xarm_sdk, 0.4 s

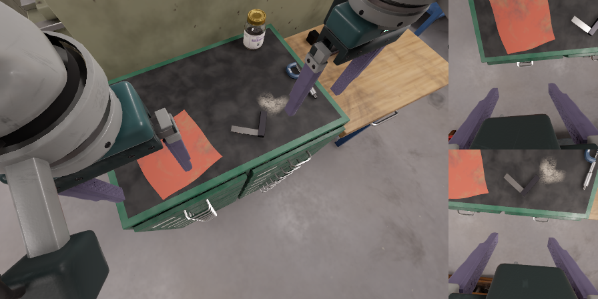R 256 -237 1170, 0 0 -100, 0 -100 0, 80. L 239 34 1186, 0 0 -100, 0 -100 0, 80. Head -26 69. Camera 150 -24 1424, 33 -16 -93, -44 -90 0
right.set_servo_cartesian([255.8, -237.5, 1169.5, 180.0, 0.0, 0.0])
right.set_gripper_position(850)
left.set_servo_cartesian([239.2, 33.9, 1185.7, -180.0, 0.0, 0.0])
left.set_gripper_position(850)
head.move(-26.0, 68.8)

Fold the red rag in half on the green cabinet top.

right.set_servo_cartesian([257.1, -241.6, 1178.6, 180.0, 0.0, 0.0])
left.set_servo_cartesian([242.3, 33.5, 1186.7, -180.2, -0.5, -1.5])
left.set_gripper_position(786)
